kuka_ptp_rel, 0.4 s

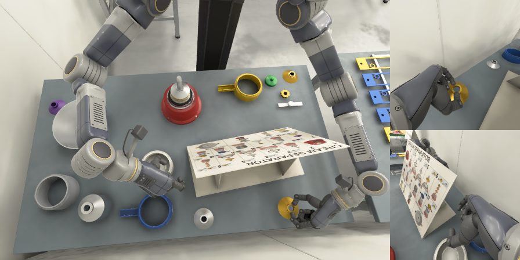R joints 35 70 -63 68 98 -81 -15, 543 -101 172, -37 29 -88, 64 77 -2, 32, tips 16 14 108, 15 79 109, 6 44 74, -10 40 66, -21 39 60. L joints 49 58 -55 48 92 -69 -19, 616 292 68, -12 -61 -78, -98 20 -1, 10, tips 18 -28 107, 18 -63 109, 6 -43 68, -10 -40 61, -21 -40 55. Torso joints 534. Base. Camera 626 -42 791, -33 -1 -94, -9 100 2

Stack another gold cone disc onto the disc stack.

R: GRIP(32.7)
L: PTP_REL {A1 2.45, A2 7.14, A3 2.04, A4 7.09, A5 2.82, A6 -9.08, A7 7.20}
L: GRIP(0.0)
L: SET_middle({middle_x 0.0, middle_y -0.1, middle_z -3.4})
L: SET_ring({ring_x 0.1, ring_y -0.9, ring_z -2.3})
L: SET_little({little_x -0.5, little_y -0.5, little_z -2.3})
